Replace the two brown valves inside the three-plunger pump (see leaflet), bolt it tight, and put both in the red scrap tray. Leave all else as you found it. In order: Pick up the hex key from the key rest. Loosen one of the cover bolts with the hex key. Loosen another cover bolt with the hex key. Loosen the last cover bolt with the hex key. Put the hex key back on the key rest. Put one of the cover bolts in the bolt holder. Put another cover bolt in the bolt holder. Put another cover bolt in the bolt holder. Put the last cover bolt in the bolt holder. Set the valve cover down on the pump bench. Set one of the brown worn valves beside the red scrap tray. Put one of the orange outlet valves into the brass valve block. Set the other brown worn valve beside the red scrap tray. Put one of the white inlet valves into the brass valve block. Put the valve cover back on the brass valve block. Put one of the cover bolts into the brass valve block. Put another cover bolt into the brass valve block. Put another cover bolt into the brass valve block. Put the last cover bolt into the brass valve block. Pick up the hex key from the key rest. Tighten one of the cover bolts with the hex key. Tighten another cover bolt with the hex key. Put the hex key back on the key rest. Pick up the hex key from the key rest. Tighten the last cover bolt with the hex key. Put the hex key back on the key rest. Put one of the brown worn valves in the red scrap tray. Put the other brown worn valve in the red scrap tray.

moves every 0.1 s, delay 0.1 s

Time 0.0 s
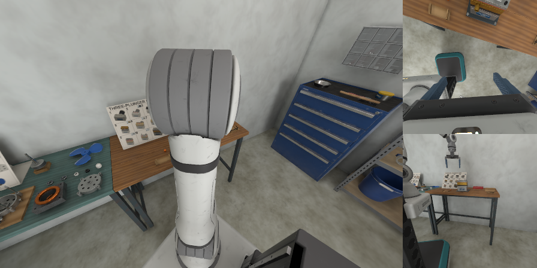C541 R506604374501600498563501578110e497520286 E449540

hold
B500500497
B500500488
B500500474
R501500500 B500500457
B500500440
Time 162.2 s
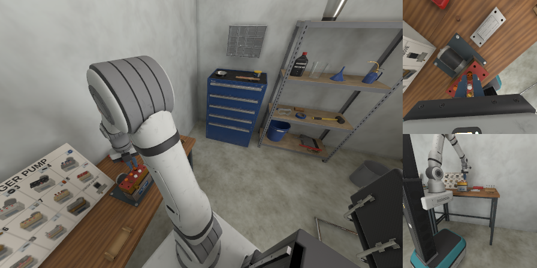C541 R416636346500600498588501548012e473524297 E449540

R500505500
R500504500
R500504500
R499504500
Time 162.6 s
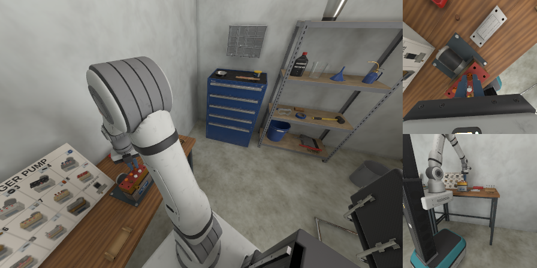C541 R416638346500600498588501548012e472524298 E449540

hold
hold
R499498500
R499494500
R500491500
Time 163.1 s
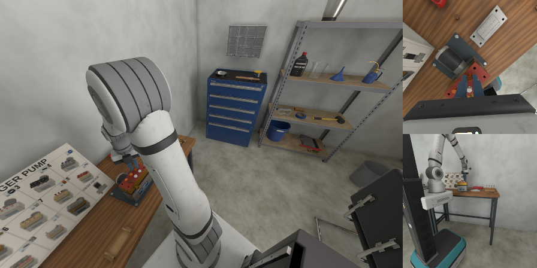C541 R416638346500600498588501548012e472524298 E449540

R500490500
hold
hold
hold
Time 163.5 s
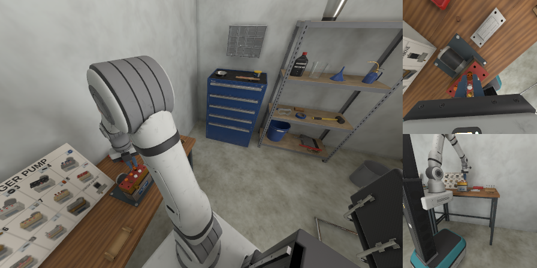C541 R416635346500600498588501548012e473524297 E449540

R501502500
R501505500
R501506501
R500506501
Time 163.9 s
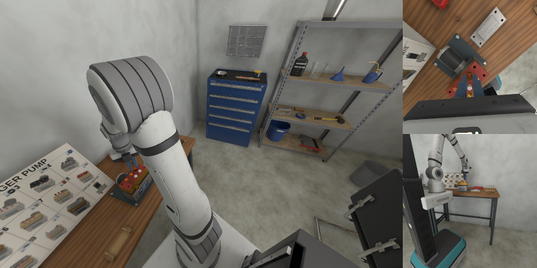C541 R416637347500600498588501548012e473524297 E449540

R500505500
R500504499
R500503500
R500504500
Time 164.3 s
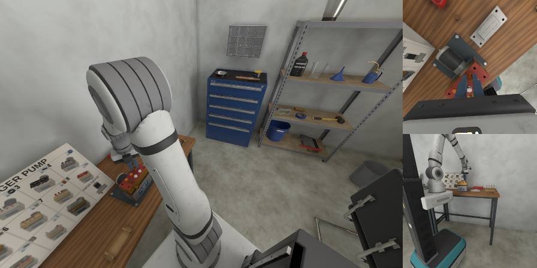C541 R416638347500600498588501548012e472525298 E449540

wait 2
R500498500
R500494500
R500491500
R500491500
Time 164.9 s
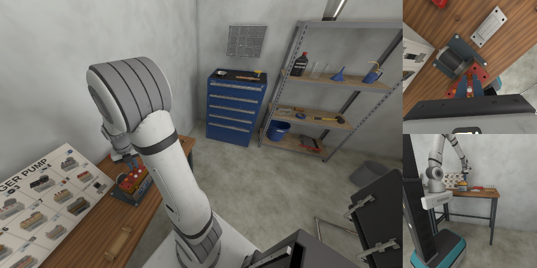C541 R416637346500600498588501548012e473524297 E449540

R500494500
R500497500
hold
hold
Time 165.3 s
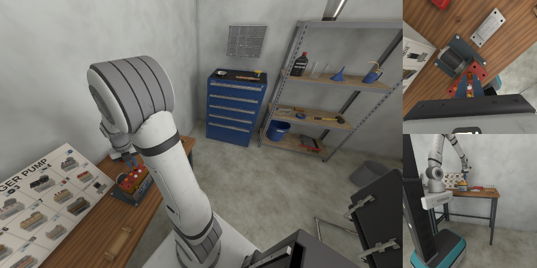C541 R416635347500600498588501548012e473524297 E449540

hold
R500503500
R500505500
R500506500
R500505501
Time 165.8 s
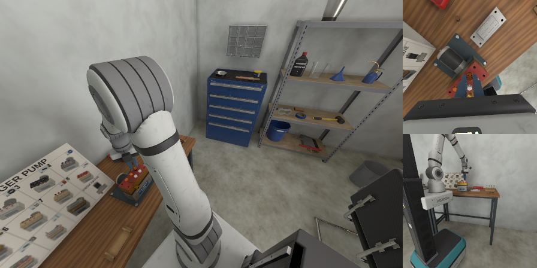C541 R416637346500600498588501548012e473524297 E449540

R500505501
R499504500
R500504499
R500505499
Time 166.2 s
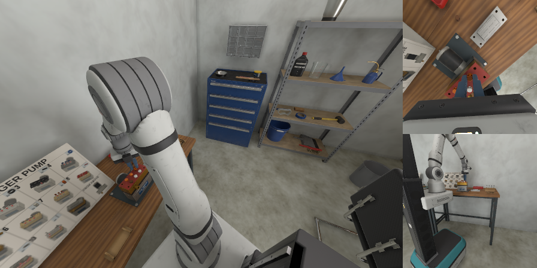C541 R416638347500600498588501548012e472525298 E449540

hold
R500503500
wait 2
R500499499
R500494499
R500491499
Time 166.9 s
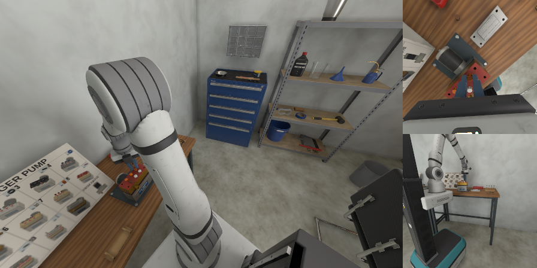C541 R416637346500600498588501548012e472524298 E449540

R500490500
hold
hold
hold
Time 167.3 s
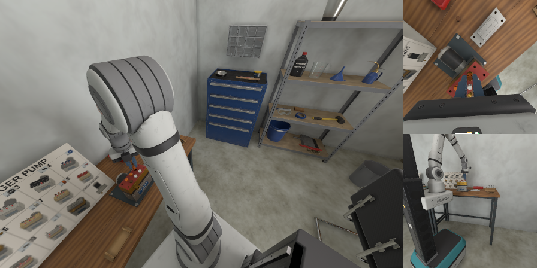C541 R416635346500600498588501548012e473524297 E449540

R500502499
R500504499
R501506500
R501505500
R500505500
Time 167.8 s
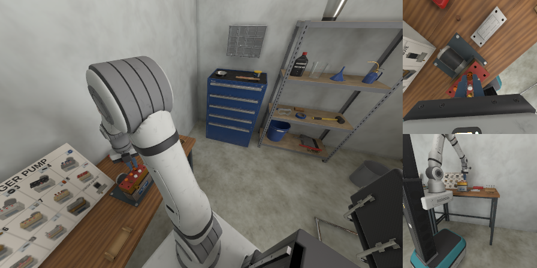C541 R416637346500600498588501548012e472524298 E449540

R499504499
R500504500
R501504501
hold
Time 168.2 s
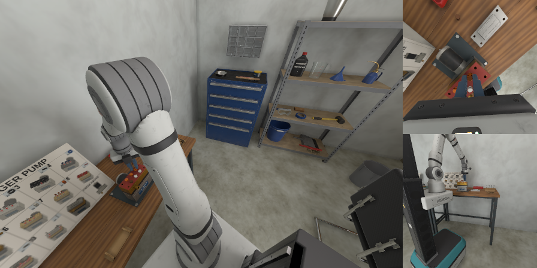C541 R416639346500600498588501548012e472525298 E449540

hold
hold
R500502501
R500504501
R500505501
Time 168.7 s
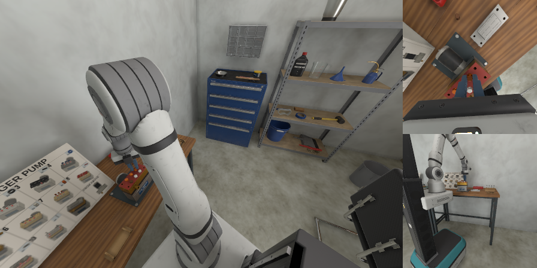C541 R416640346500600497588502548012e471525299 E449540

R500504501
R501503501
hold
hold
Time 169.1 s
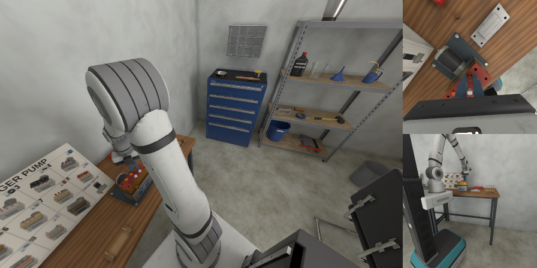C541 R416641346499600497588502548012e471525299 E449540

R500500500500500500500
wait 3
R500500500500500500514
R500500500500500500509
hold
hold
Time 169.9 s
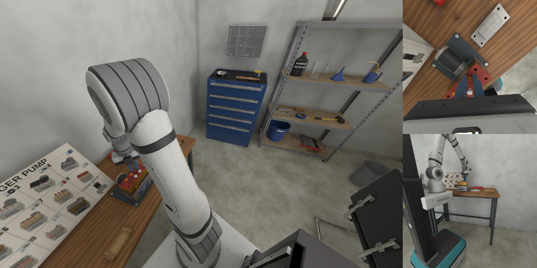C541 R416641346500600497588502548021e471525299 E449540

hold
hold
R500497500
R501489499
R502481493
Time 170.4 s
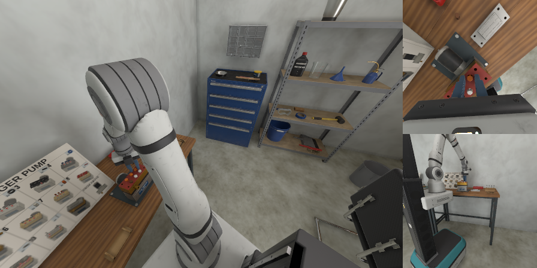C541 R416638346499600497588502548021e472525298 E449540

R503478479
R503482467
R502491462
R501500467
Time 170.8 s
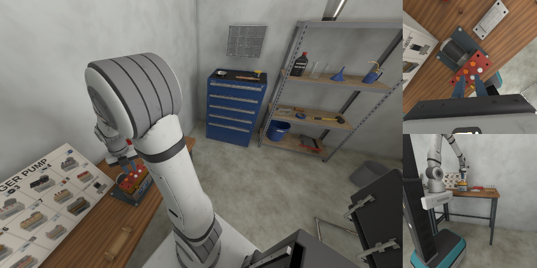C541 R417632335499600498588502548021e478522290 E449540

R500509480
R500511493500500500500
R500508499
hold
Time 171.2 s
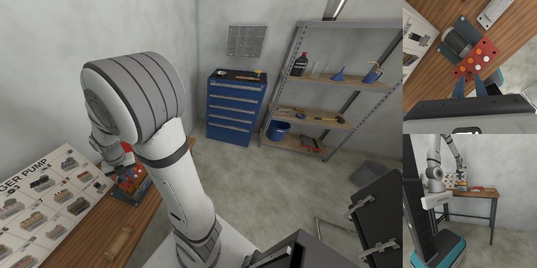C541 R417636330500600498588501548021e478522289 E449540

hold
hold
R500505501
R501509500
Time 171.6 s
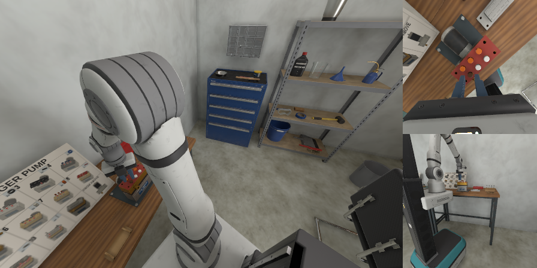C541 R417637330499600498588501548021e478522289 E449540

R501512500
R501510500
R501508500
R501506499
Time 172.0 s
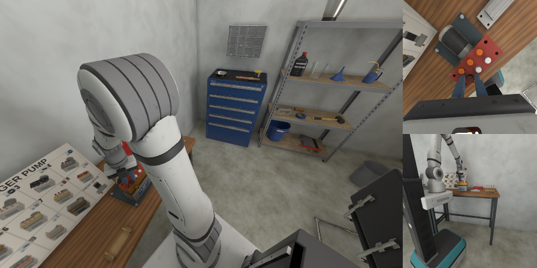C541 R417640330500600498588501548021e476522291 E449540

hold
R500501500
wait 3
R500500500500500500479
hold
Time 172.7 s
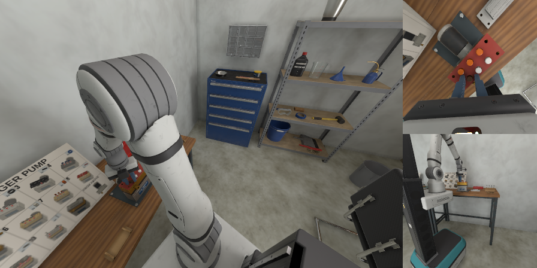C541 R417641330500600498588501548021e475522291 E449540

hold
hold
hold
hold
R500496500
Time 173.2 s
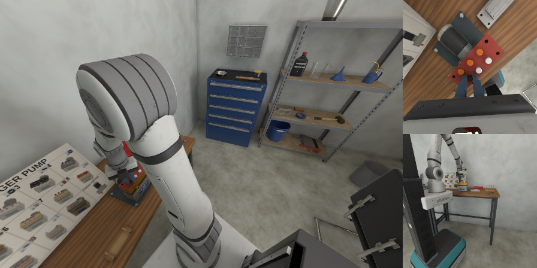C541 R417641330500600498588502548012e475522291 E449540

R500490500
R500484501
R501482501
R499480508
